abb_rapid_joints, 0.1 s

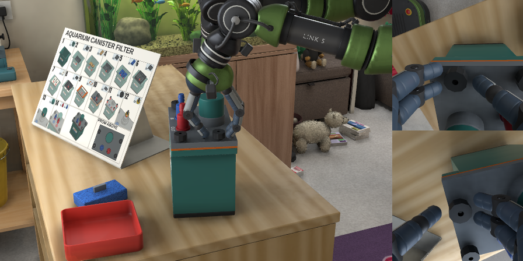R joints -17 26 74 -33 -106 -77, 634 -105 209, 5 12 -99, 4 99 12, 34, tips 0 -26 146, 12 25 147, -12 25 147. L joints -15 19 85 -3 -69 -168, 628 72 208, -13 -5 -99, 99 -9 -12, 32, tips 0 25 145, 12 -24 146, -12 -24 146. Torso joints 845. Base. Camera 666 1128 672, 0 -92 -40, -100 0 -2
T_ROB_R: MoveAbsJ [-17.0,25.9,74.3,-33.4,-105.8,-77.1], vmax, fine, tool0;
T_ROB_R: g_MoveTo 34.3;
T_ROB_R: Set_thumb [0.0,-26.4,145.7];
T_ROB_R: Set_index [11.5,25.3,146.9];
T_ROB_R: Set_middle [-11.5,24.6,147.0];
T_ROB_L: MoveAbsJ [-15.3,18.6,85.1,-3.4,-69.4,-168.1], vmax, fine, tool0;
T_ROB_L: g_MoveTo 32.2;
T_ROB_L: Set_thumb [0.0,25.1,145.1];
T_ROB_L: Set_index [11.5,-24.3,146.2];
T_ROB_L: Set_middle [-11.5,-24.2,146.3];
Set_torso [844.7];
Set_base [0.0,0.0,0.0];

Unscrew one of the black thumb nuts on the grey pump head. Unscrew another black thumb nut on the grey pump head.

T_ROB_R: MoveAbsJ [-17.0,26.0,74.3,-33.4,-105.7,-77.2], vmax, fine, tool0;
T_ROB_R: g_MoveTo 24.0;
T_ROB_R: Set_thumb [0.0,-21.4,145.7];
T_ROB_R: Set_index [11.5,19.3,146.9];
T_ROB_R: Set_middle [-11.5,18.6,147.0];
T_ROB_L: MoveAbsJ [-15.3,18.6,85.1,-3.7,-69.6,-167.5], vmax, fine, tool0;
T_ROB_L: g_MoveTo 23.4;
T_ROB_L: Set_thumb [0.0,21.8,144.9];
T_ROB_L: Set_index [11.5,-15.3,146.2];
T_ROB_L: Set_middle [-11.5,-19.9,146.3];
